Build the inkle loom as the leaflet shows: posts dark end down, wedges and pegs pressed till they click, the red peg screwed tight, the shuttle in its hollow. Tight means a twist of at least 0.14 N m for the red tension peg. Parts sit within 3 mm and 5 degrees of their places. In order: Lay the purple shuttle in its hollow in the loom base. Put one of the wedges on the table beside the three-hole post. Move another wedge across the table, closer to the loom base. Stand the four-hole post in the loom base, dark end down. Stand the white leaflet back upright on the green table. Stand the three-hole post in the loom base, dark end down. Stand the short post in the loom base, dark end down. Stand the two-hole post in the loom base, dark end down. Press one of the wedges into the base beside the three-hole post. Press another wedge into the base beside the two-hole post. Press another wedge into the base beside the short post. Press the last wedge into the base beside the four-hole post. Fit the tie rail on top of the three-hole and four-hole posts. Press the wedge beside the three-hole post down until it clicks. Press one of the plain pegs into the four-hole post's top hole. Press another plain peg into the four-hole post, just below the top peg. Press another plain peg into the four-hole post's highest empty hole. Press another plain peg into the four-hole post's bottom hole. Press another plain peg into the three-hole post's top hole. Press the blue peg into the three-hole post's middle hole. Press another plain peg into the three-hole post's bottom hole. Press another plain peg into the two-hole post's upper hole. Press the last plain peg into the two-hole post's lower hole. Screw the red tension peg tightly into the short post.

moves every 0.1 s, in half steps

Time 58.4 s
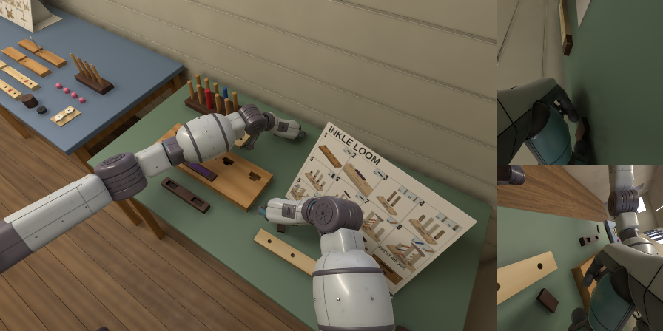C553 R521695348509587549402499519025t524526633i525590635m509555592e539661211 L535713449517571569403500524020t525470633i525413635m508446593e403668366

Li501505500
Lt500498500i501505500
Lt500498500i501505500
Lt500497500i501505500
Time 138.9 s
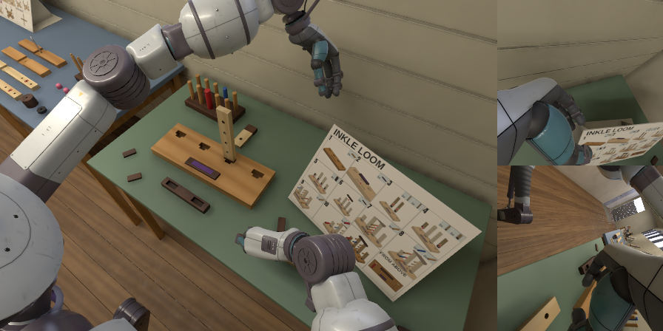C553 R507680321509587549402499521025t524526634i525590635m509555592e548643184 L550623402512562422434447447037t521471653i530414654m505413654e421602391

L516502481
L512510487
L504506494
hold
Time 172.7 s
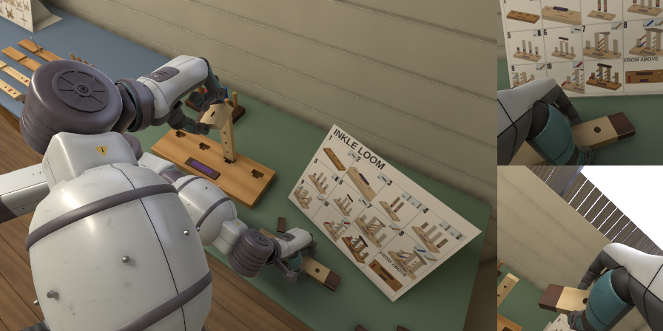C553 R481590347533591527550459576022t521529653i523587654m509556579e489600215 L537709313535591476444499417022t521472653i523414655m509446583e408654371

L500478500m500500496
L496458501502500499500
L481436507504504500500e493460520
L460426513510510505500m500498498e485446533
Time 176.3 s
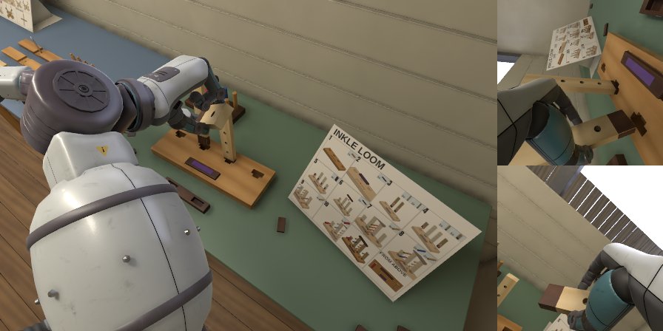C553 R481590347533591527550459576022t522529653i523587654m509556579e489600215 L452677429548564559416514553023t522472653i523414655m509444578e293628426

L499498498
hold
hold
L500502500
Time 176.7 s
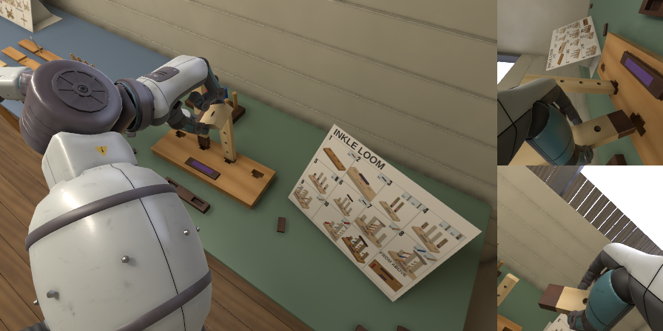C553 R481590347533591527550459576022t522529653i523587654m509556579e489600215 L452677429548564560416514552023t522472653i523414655m509444578e293628426

L500506500502502499500
L500510500504502500500
L500512500504502500500
L499512498503502501500
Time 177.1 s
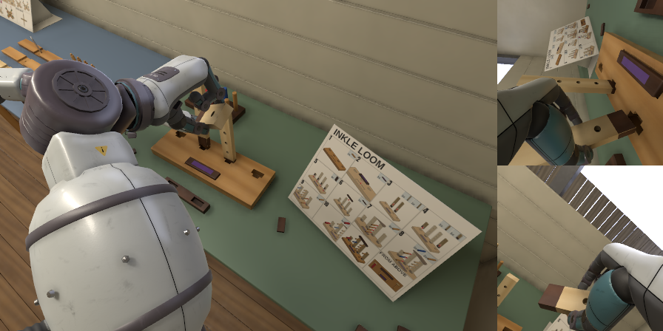C553 R481590347533591527550459576022t522529653i523587654m509556579e489600215 L453679429549563560417513554023t522472653i523414655m509444578e293629426

L499510498
L500508500
L501508502
L498504505503502501500
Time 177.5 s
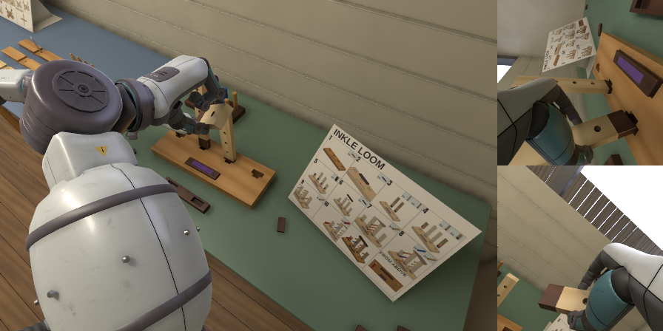C553 R481590347533591527550459576022t522529653i523587654m509556579e489600215 L453681429549563560417513554023t522472653i523414655m509444578e294630426

L498500507504502500500
L498498505508502499500
L497502499510500498500
L495502491511500496500
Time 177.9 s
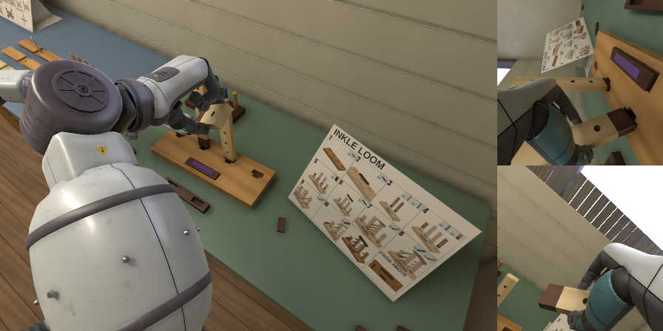C553 R481590347533591527550459576022t522529653i523587654m509556579e489600215 L452681430550560562418510556023t523472653i522414655m509444578e293631426

L491502488512498493500
L491502488514498493500t500474493
L493502488514498493500
L496502489515498494500
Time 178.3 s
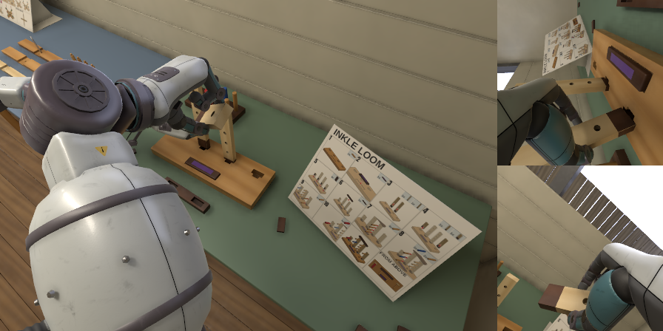C553 R481590347533591527550459576022t522529653i523587654m509556579e489600215 L451681428552552568417509556023t523472653i522414655m509444578e291636426

L495502487515498494500
L495502487513498495500e496516500
L495504487513498495500e496514500
L496502489516500496500
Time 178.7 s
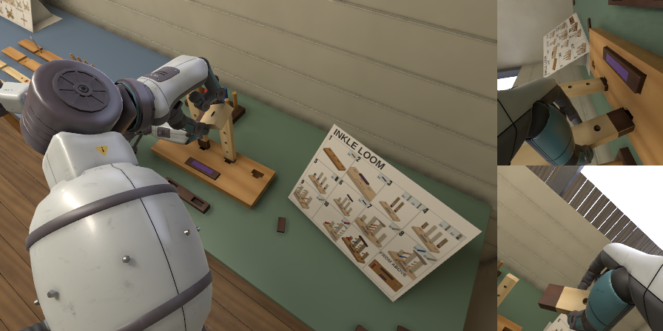C553 R481590347533591527550459576022t522529653i523587654m509556579e489600215 L450681425552544573417507555023t523472653i522414655m509444578e290640426

Rt503526493 L498504488515500499500
L502504489511500502500
L504506488510498505500
L505508490509498507500
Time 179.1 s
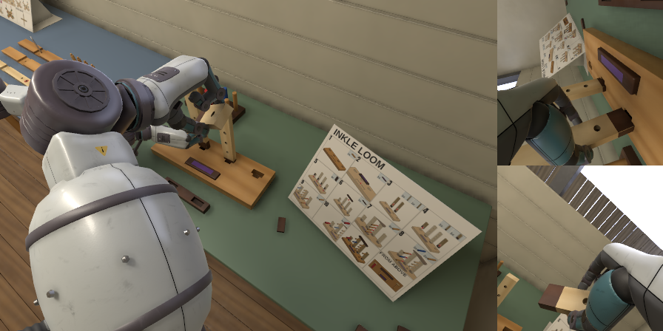C553 R481590347533591527550459576022t522529653i523587654m509556579e489600215 L450682423552539576417503556023t522472653i522414655m509444578e292642426

L507508491505500509500
L507508495503500507500
L503508497500500504500t499475493i504526492
L499512498496500501500
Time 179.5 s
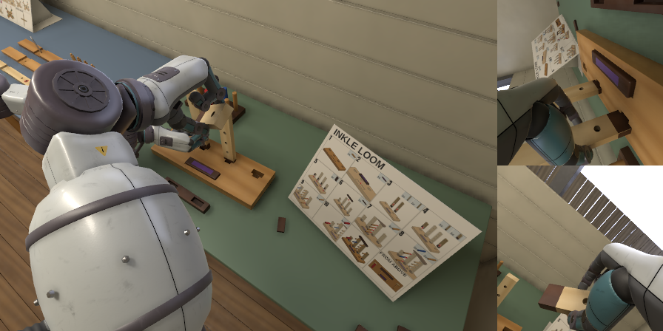C553 R481590347533591527550459576022t522529653i523587654m509556579e489600215 L451684422550539577417497555023t522472653i522414655m509444578e295641426

L498510501
L498512501
L500512500
L500512500
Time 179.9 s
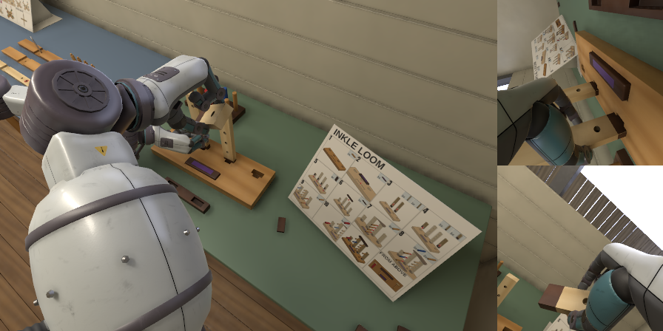C553 R481590347533591527550459576022t522529653i523587654m509556579e489600215 L451686422550540577417498555023t521472653i522414655m509444578e295642426

L500510500500500500500
L499508498
L499506498
L500506500
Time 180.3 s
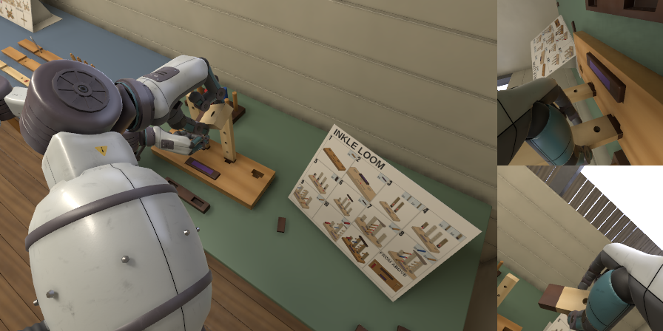C553 R481590347533591527550459576022t522529653i523587654m509556579e489600215 L451688421550540577417499555023t521472653i522414655m509444578e295643426

hold
hold
L500500500
hold
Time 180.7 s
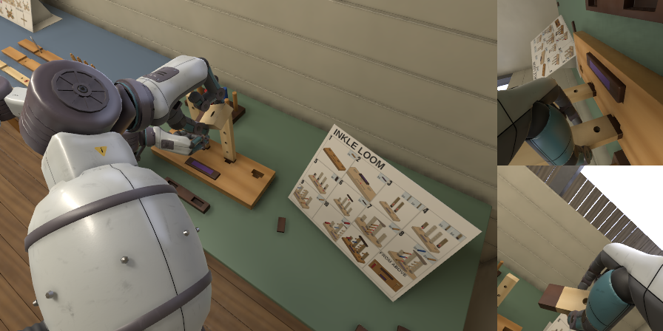C553 R481590347533591527550459576022t522529653i523587654m509556579e489600215 L451688421550540577417499555023t521472653i522414654m509444578e295643426

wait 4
Lt501484497i503516497
Lt500497500i500503500
Lt500501500i500499500
hold
Lt500501500
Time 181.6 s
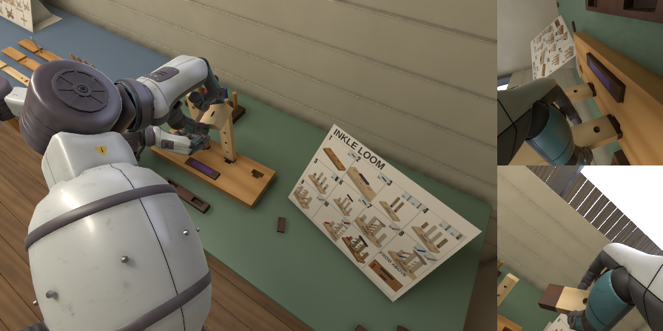C553 R481590347533591527550459576022t522529653i523587654m509556579e489600215 L451688421550540577417499555026t521474653i522412655m509444578e295643426

Li500499500
Lt500504500i499496500
Lt500507500i499492500m500501506
Lt501508500i500491500m500502509
Lt501505500i500494500m500501510
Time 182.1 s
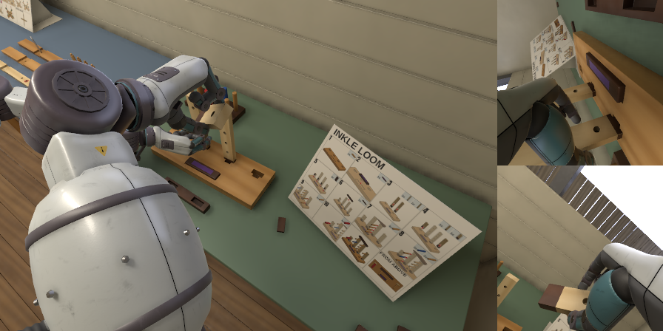C553 R481590347533591527550459576022t522529653i523587654m509556579e489600215 L451688422550540577417498555036t521481653i522404655m509445585e295643426

Li500498500m500501508
Lm500500506
Lt500499500
hold
Lm500500501
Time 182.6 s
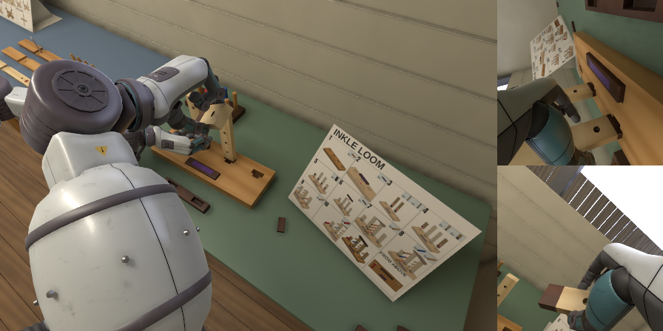C553 R481590347533591527550459576022t522529653i523587654m509556579e489600215 L451688421550540577417498555037t521481653i521403655m509446593e295643426

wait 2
R487504516497494497500 L490492485
R472510534493488494500 L476480471
R455518557488482492500 L457458471498500501500
R446520572485476489500e497484567 L441440486496502501500
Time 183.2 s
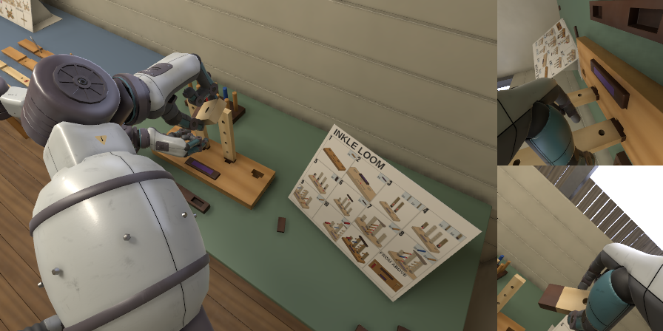C553 R478592351533591526545460580022t522529653i523587654m509556579e489599221 L448685418550540577417498556037t521481653i521403655m509446593e291642426

R435524584484472487500e493480579 L430424503494502502500
R430526588484470485500e491482585 L426416519493502503500
R429532591484468485500e489488592 L426410530493502503500
R434536591484466485500e487492590 L426412536491502505500
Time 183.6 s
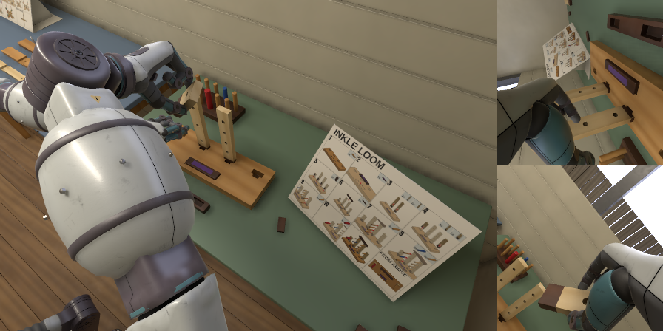C553 R463597370538590522522468592022t522529653i523587654m509556579e488596238 L433668420551544574418499557037t521481653i521403655m509446593e274633422

R437540590484466485500e485496587 L427412538491502505500
R441546586484464485500e485504585 L427412538491502505500
R444548583486464486500e486514582 L424414537491502504500
R447554582486464486500e486516576 L420418537489502504500
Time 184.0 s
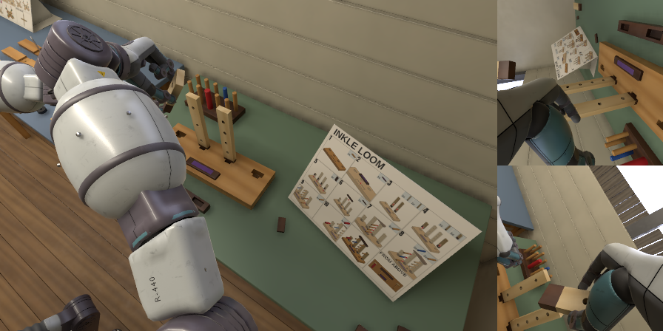C553 R451606387542588521496478598022t522529653i523587654m509556579e484596255 L418651427551549571419500558037t521481653i521403655m509446593e258628416

R452556578488464485500e485518570 L415422536486504507500
R456560576488464485500e485522568 L410426534484504508500
R460566575489464487500e486530565 L402440528478506510500
R462572574491464486500e484534566 L395456522475508514500
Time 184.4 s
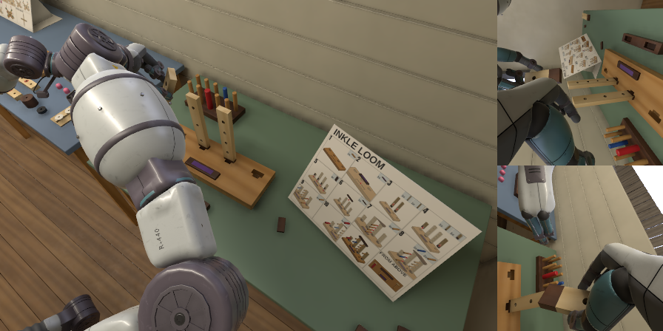C553 R442618403546586524470489595022t522529653i523587654m509556579e481600270 L400637432550559563420503561037t521481653i521403655m509446593e244630409

R462578574491462486500e485542563 L391482511470510516500
R465584571493464486500e485544561 L396504501468510516500
R468586570495464487500e485548557 L409518496470508516500
R471590566496466489500e484548553 L428520495473508514500
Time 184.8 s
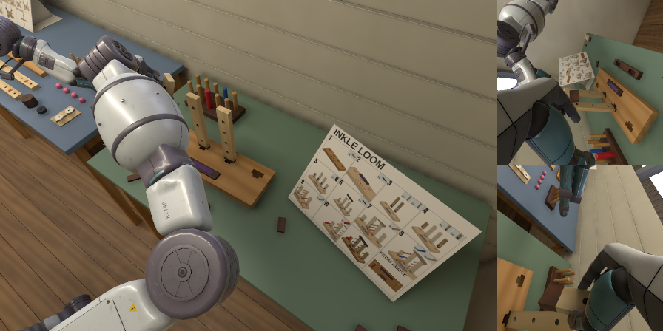C553 R435634418547583531447499585022t522529653i523587654m509556579e478608282 L380636432548574547424508565037t521481653i521403655m509446593e234635402

R477596564496468489500 L447518496479506512500
R478598562498468488500 L463512499485504510500
R481598558498468488500 L478508500
R482600556498470490500e482560543
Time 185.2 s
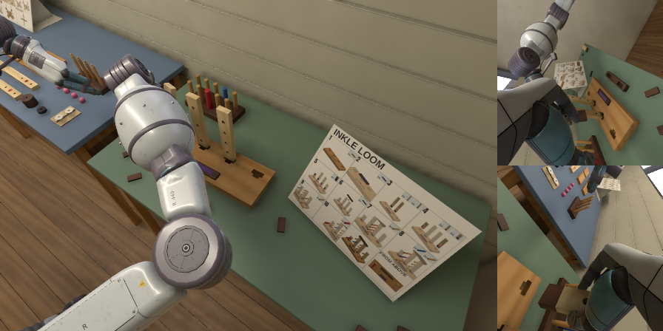C553 R430654431546580539430506571022t522529653i523587654m509556579e474619293 L371639431544582537426510566037t521481653i521403655m509446593e231637400

R482598554498472490500e479554540
R484598549501474491500e480556537
R487586539502480493500e483550528
R492578524500486496500
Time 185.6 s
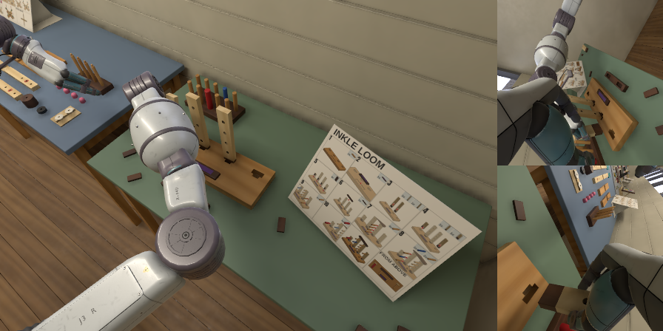C553 R427673441544577546419511557022t522529653i523587654m509556579e470630300 L371640431544582537426510566037t521481653i521403655m509446593e231637400

R496554512
R499542503
R500520500 L500498500
hold
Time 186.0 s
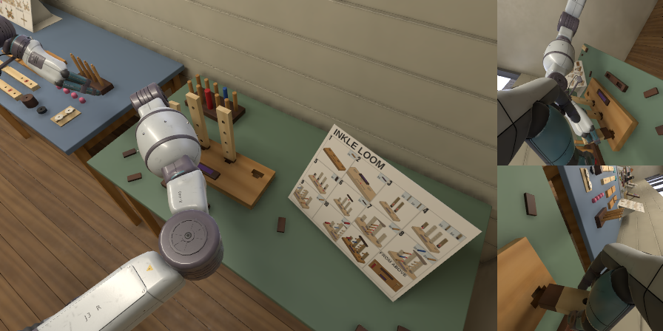C553 R426682443543577548417512555022t522529653i523587654m509556579e469636301 L371639431544582537426510566037t521481653i521403655m509446593e231636400

hold
hold
R500500500
R503504501
R503508503497498499500
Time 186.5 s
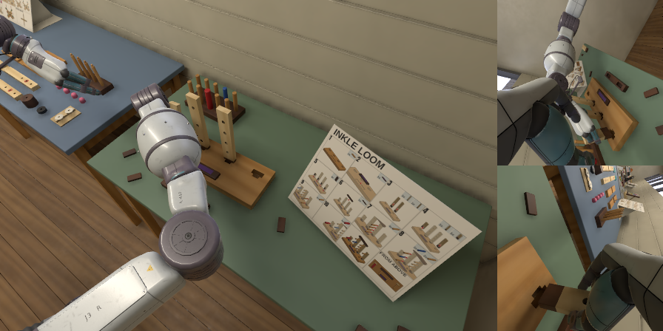C553 R426682443543577548417512555022t522529653i523587654m509556579e469636301 L371639431544582537426510566037t521481653i521403655m509446593e231636400

R504510505
R505508507
R506510504499500498500
R505510502
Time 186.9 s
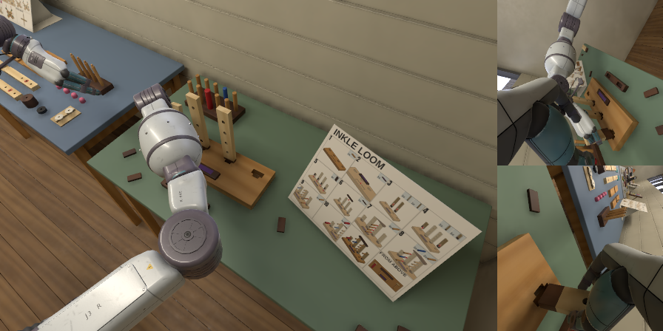C553 R428685444543577547417514554022t522529653i523587654m509556579e468637302 L371639431544582537426510566037t521481653i521403655m509446593e231636400

R503510501
R501510502
R500508500
R499506503
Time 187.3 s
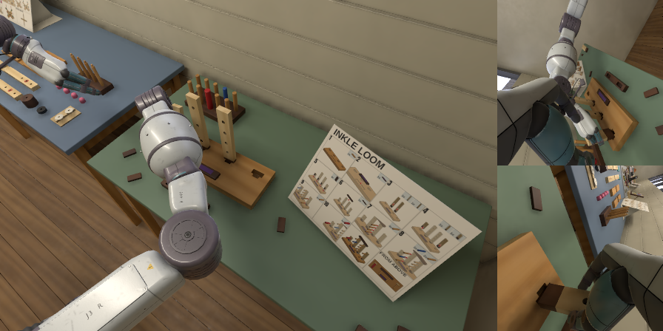C553 R428687444544577547417514554022t522529653i523587654m509556579e468638303 L371639431544582537426510566037t521481653i521403655m509446593e231636400

R498502507504504500500
R498500507507504502500
R499500503508504499500e506498493
R499502496511502496500
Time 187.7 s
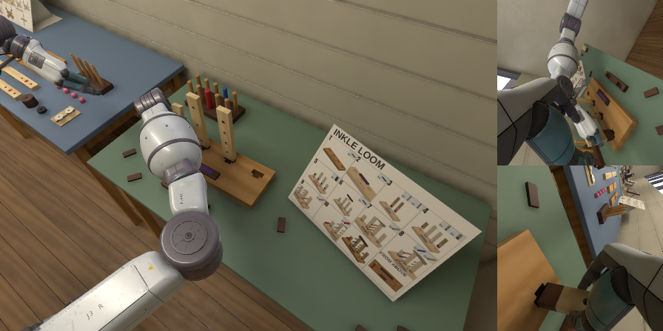C553 R428687445545575549418512557022t522529653i523587654m509556579e468639302 L371639431544582537426510566037t521481653i521403655m509446593e231637400

R493502492517500494500
R493502488519500493500t504526493
R493504488519498493500
R495506487518498491500
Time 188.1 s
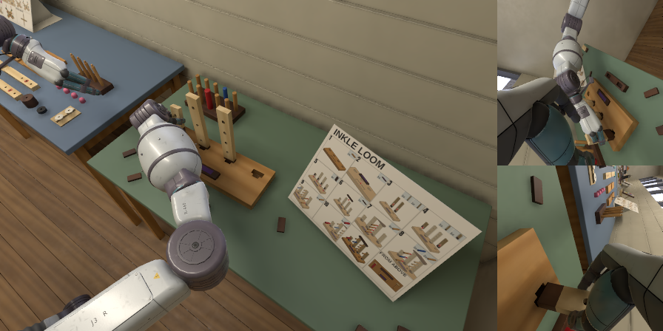C553 R427687443548566558418509557022t521529653i523586654m509556579e472641298 L371639431544582537426510566037t521481653i521403655m509446593e231637400

R493506488519498493500
R497506486519498495500
R498506488518498497500e515536473
R502508489515498501500
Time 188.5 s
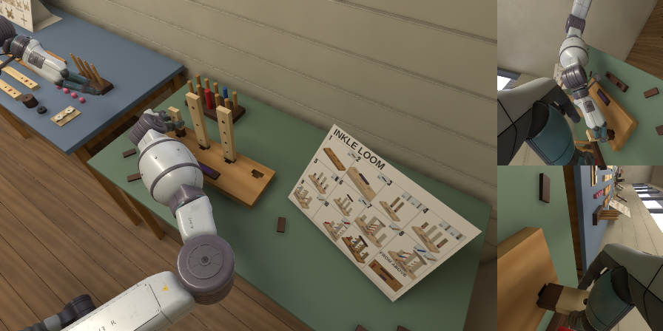C553 R426687441549558565418506557022t521529653i523586654m509556579e475647293 L371639431544582537426510566037t521481653i521403655m509446593e231637400

R503508490512498504500
R505512492509498507500
R509514495505498509500t506526493
R501500502500500500500
